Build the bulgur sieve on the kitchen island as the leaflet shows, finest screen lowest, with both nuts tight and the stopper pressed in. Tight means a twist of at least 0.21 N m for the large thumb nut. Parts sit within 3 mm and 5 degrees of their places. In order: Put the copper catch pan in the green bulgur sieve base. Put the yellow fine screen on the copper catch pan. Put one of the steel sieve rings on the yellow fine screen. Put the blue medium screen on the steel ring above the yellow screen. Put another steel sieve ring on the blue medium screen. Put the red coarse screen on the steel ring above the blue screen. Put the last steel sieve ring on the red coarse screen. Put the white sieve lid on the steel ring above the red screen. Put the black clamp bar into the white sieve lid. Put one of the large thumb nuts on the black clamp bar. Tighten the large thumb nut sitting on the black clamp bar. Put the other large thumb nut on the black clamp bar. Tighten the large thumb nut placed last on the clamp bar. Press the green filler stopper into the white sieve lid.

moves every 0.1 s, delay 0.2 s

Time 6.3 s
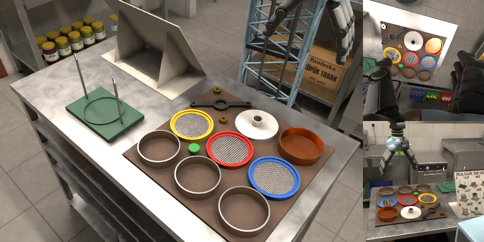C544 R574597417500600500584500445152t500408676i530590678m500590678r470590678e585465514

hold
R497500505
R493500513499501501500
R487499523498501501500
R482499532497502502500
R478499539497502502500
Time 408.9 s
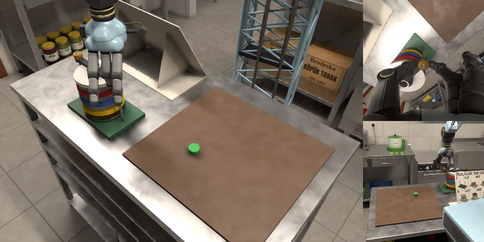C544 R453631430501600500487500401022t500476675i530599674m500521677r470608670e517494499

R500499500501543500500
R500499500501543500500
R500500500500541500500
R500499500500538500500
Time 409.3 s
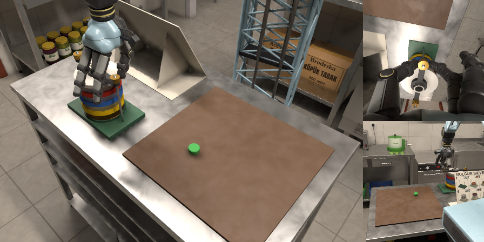C544 R454631430501600500435500424022t500476675i530595676m500521677r470608670e522494493

R500499500500532500500
R500500500501527500500
R501500501500521501500
R501500500500515500500
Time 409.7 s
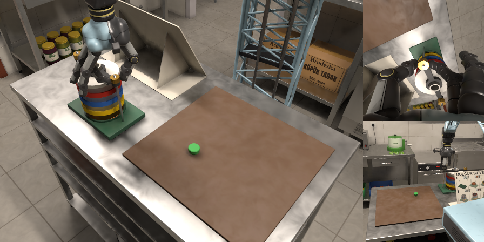C544 R453631430501600500405501468022t500476675i530594676m500521677r470608670e527495488

R500500501500508500500
R500500500
hold
R500500500500500500500
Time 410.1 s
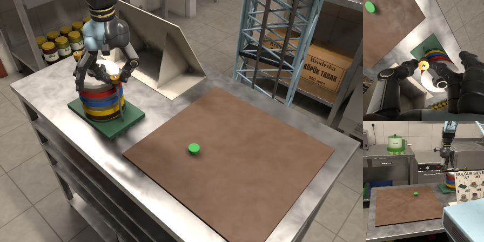C544 R454632430501600500400501490022t500476675i530594676m500522677r470608670e529496486

hold
Rt500506498m500489497
Rt500501500m500499500
Rt500499500m500501500
hold
Rt500499500m500500499
Rt500499500m500501500
Rt500498500m500502500
hold
R500500501500493500500m500501500
R500500501500478500500t500499500i500514493m500501500r500508494
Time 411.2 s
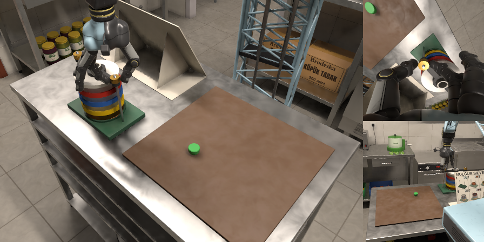C544 R454632430501600500400501491028t500473676i530594676m500525678r470608670e529496486

R500500500500466500500t500499500i500517491
R500500500500460500500t500499500i500517490r500509493
R500500500500460500500t500499500i500516489r500510492
R500500501500460500500i500513490r500508493
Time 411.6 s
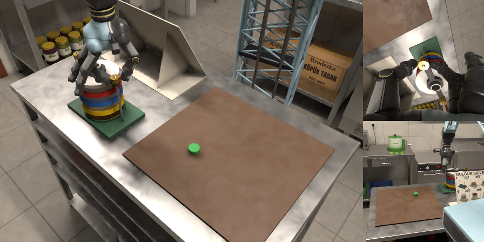C544 R454632430501600500409501459030t500472676i530607670m500526678r470615665e527495488

R499499501500460500500i500511492r500506495
R500499500500460500500r500502498
R500499499500460500500r500504496
R500500500500461500500i500501499r500503498
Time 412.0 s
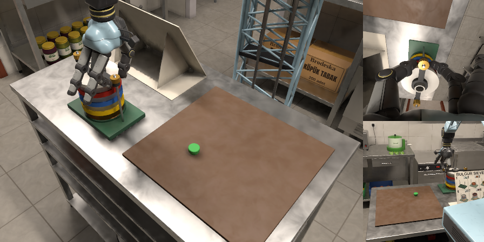C544 R453632430500600500445500417031t500472676i530623658m500526678r470622660e522494493

R500500501500463499500r500503497
R500500500500469499500r500502498
R500500500499478500500
hold
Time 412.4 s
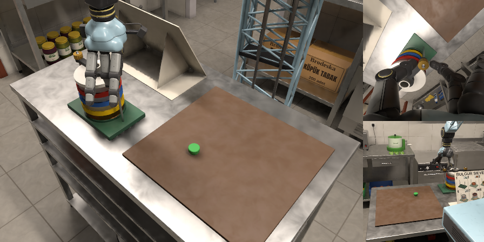C544 R453631430501600501495501400031t500472676i530625657m500526678r470624657e517494498

R500500501500497500500
hold
hold
Rt500501500m500499500
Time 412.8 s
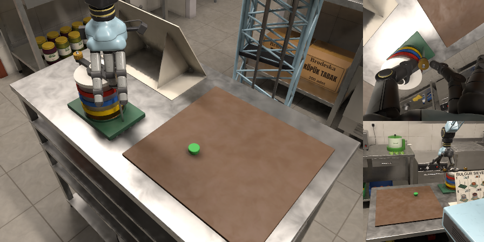C544 R453631430501600500510500400031t500472676i530625657m500526678r470625657e515494500

Rt500505500m500496500
hold
Rt500505500m500496500
Rt500505500m500501500
Rt500505500
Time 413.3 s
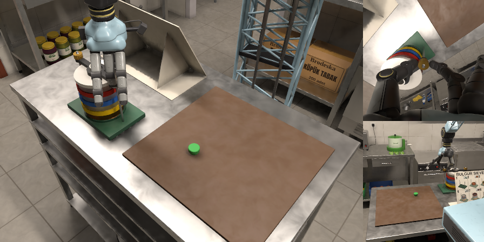C544 R453631430501600500509500400026t500475676i530625657m500523678r470625657e515495500

Rt500504498i500498501m500493498r500498501
Rt500509496i500493506m500485495r500493506
Rt500513494i500493506m500478492r500493506
R500500499t500513495i500492506m500480493r500492506
Rt500513495i500492506r500492506
Ri500492506r500492506
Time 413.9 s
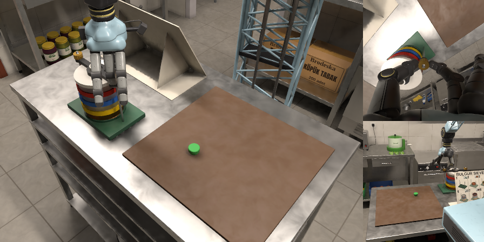C544 R453632430501600500509500400022t500477675i530620661m500522677r470620661e515495500

Ri500492505r500492505
Ri500492505r500492505
R500500500500504500500i500492505r500492505
R500500500500513500500i500492505r500492505
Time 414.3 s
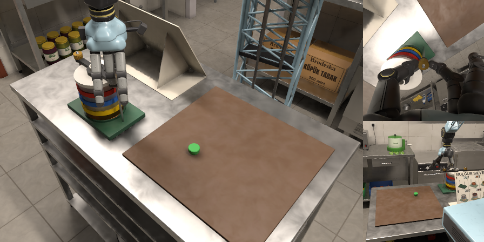C544 R453632430501600500509500400021t500477675i530610668m500521677r470610668e515495500

R500499500500524500500i500492504r500492504
R500499500500533500500t500512496i500494503m500483494r500494503
R500499500500538500500t500513495i500495502m500482493r500496502
R500499499500541500500i500496502r500496502
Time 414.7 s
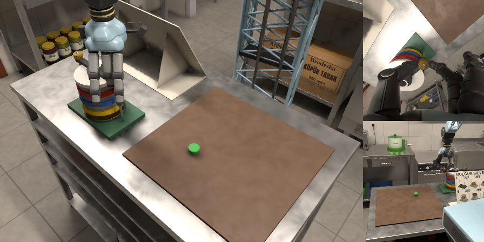C544 R453632430501600500493500400021t500477675i530600674m500521677r470600674e516494499

R500499499500542500500m500481493
R500499499501543500500
R500499499501542500500
R500499499500540500500
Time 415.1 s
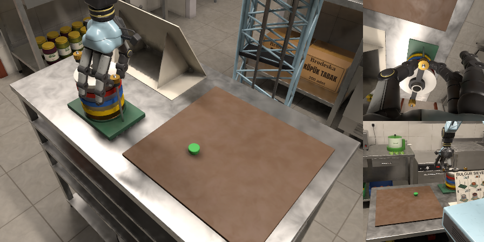C544 R453632430501600500441500419021t500477675i530595676m500521677r470595676e521494494

R500499500500536501500
R500499499500530500500
R500499499500524500500
R500499499500518500500
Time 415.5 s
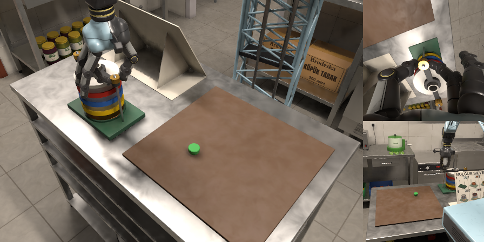C544 R453632430501600500407501463021t500477675i530594677m500521677r470595677e526495489

R500499499500512500500
hold
R500499499500501500500
hold
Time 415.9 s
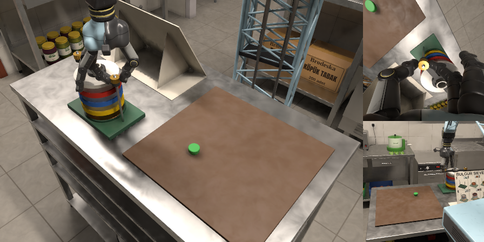C544 R453632430501600500401501490021t500477675i530594677m500521677r470595677e529496486

hold
Rt500507498m500490497
Rt500501500m500499500
Rt500499500m500501500
